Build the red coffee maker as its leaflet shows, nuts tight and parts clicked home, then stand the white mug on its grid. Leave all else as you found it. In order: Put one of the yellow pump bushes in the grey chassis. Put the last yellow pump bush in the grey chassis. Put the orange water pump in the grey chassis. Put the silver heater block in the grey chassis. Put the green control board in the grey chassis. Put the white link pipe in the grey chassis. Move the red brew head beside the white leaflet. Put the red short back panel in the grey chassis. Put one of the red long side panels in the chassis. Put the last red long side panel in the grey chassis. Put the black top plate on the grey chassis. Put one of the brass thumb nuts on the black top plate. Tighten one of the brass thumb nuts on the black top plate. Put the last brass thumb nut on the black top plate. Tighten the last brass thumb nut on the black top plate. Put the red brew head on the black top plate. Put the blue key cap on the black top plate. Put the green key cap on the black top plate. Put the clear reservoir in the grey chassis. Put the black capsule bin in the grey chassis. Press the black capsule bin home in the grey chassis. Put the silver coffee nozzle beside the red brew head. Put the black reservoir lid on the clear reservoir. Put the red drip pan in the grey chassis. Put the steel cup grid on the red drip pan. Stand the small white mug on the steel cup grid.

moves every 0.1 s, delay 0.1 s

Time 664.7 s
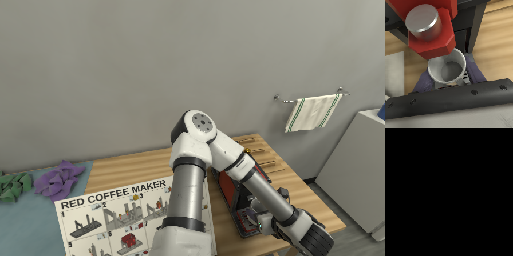C535 R557649337483568572597499524059e500563332

hold
R500504500
R500508500
R500508500
R500504500
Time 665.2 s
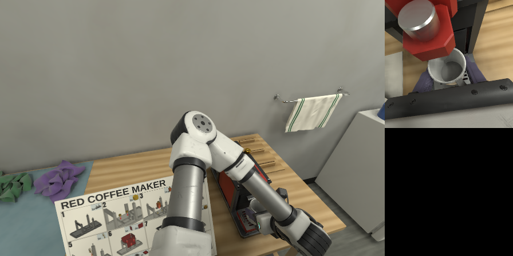C535 R557651337483568572597499524059e500564333

hold
hold
R500502500500500500520
hold
hold
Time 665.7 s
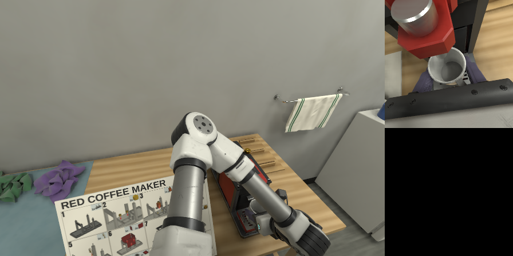C535 R557652337483567572597499524059e500565333

hold
hold
hold
R501495496
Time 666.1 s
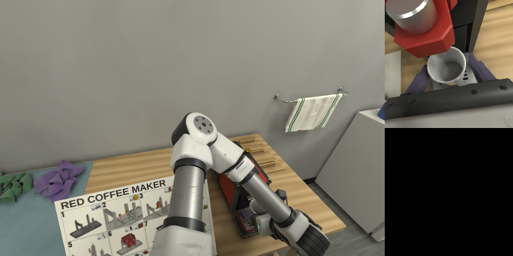C535 R557652337483567572597499524079e500565333

R503488489
R505481481
R507475475
R508472472
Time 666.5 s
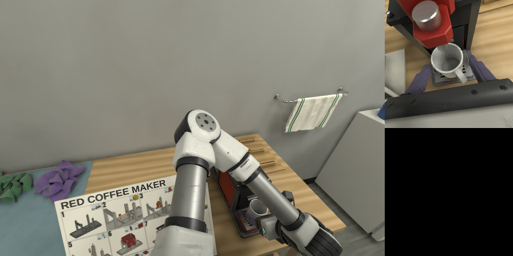C535 R559646331483568572597499524079e502563332

R508470471e514492496
R507472474
R505477478e513487494
R504485485e512485493
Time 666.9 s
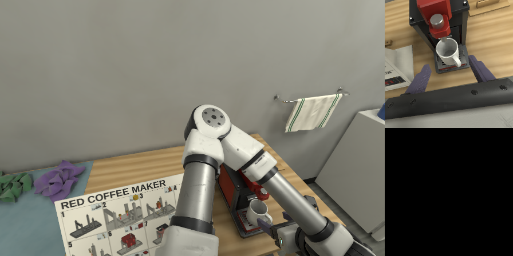C535 R562634319483568572597499524079e508558331

R502493494e506491496
hold
hold
hold
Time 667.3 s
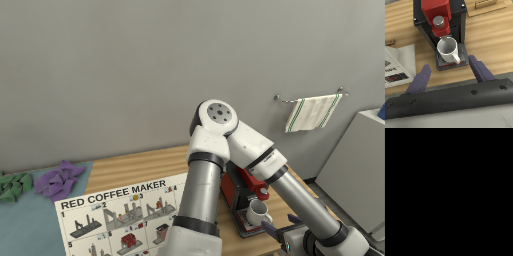C535 R563631316483568572597499524079e511554329

hold
hold
hold
hold
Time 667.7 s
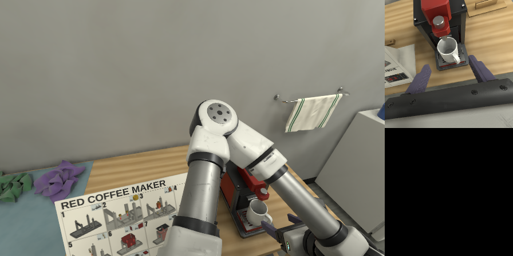C535 R563631316483568572597499524079e511555329

hold
hold
hold
hold
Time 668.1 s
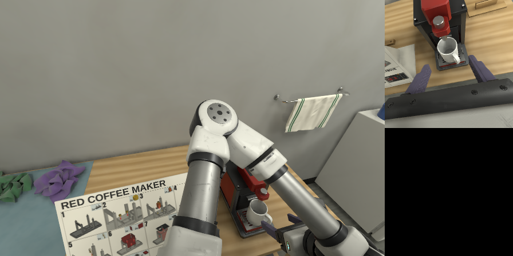C535 R563631316483568572597499524079e511555329

done
